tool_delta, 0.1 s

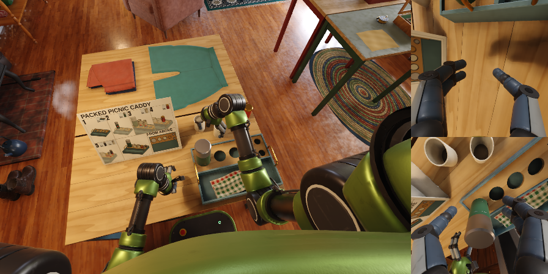R 24 754 426, 0 100 -1, 94 0 -34, 81, tips 0 -50 145, 12 48 147, -12 48 147. L -152 885 246, 11 87 49, 25 45 -86, 48, tips 0 33 146, 12 -31 147, -12 -32 147. Base. Camera 1744, 0 89 46, 100 0 0

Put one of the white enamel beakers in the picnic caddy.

R572510540500501511501t500500500i500500500m500500500 L500500500t500500500i500500500m500500500 B500500500
